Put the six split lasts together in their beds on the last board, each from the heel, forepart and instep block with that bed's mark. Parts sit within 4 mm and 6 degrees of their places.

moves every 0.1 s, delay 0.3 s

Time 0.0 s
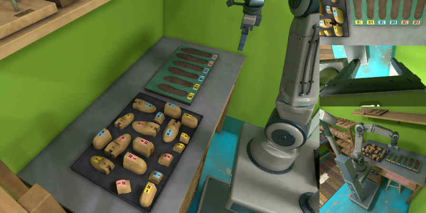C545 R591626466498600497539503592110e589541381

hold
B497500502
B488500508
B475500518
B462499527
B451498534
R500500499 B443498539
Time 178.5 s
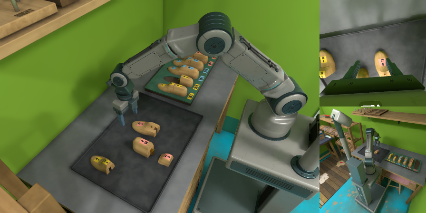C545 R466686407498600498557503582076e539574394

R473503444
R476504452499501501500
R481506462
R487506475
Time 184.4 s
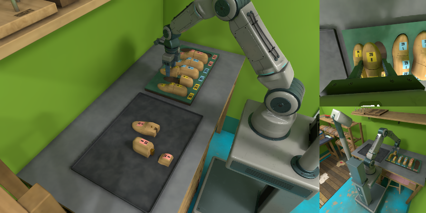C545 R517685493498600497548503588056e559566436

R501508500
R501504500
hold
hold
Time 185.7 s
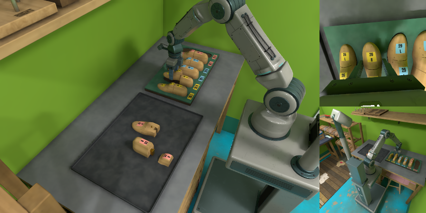C545 R521694497498600498546503589056e558571443

R501503500
R500503500
R500504499
R500505499
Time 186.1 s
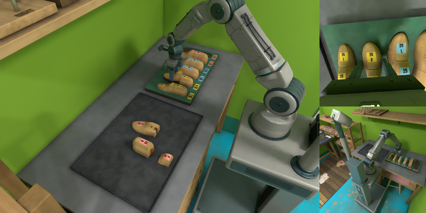C545 R522696497498600498546503589056e558571443

R500505500
R500505500
R500505500
R500506500
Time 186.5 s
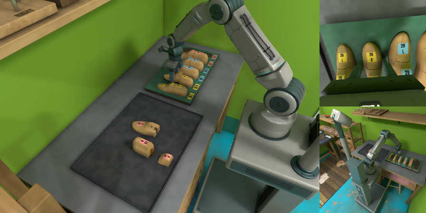C545 R522698497498600498546503589056e558572444

R500506500
R500506500
hold
R500500500
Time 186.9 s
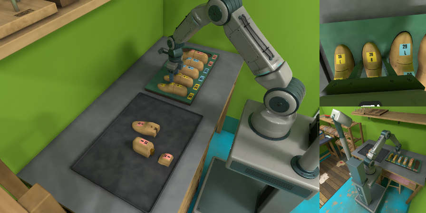C545 R522700497498600498546503589056e557573445

hold
hold
hold
hold
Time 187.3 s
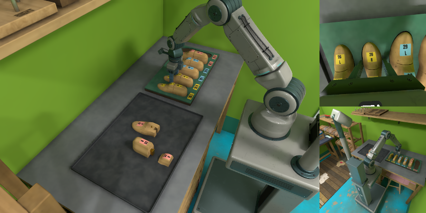C545 R522700497498600498546503589056e557574445

hold
R500500500500500500514
R500500500500500500511
hold
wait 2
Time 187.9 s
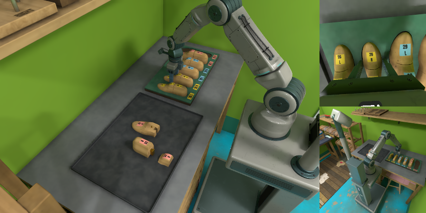C545 R522700497498600498546503589070e557574445

hold
R500490499
R499479497500499500500
R496466489500496500500
R493459479500492500500
R488461467500487500500
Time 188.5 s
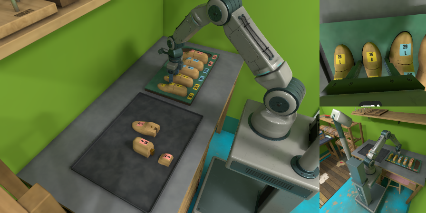C545 R522699497498600498546503589067e557573445

R485470458500483500500
R483482452499481499500
R483490448500480499500
R483496445500479500500
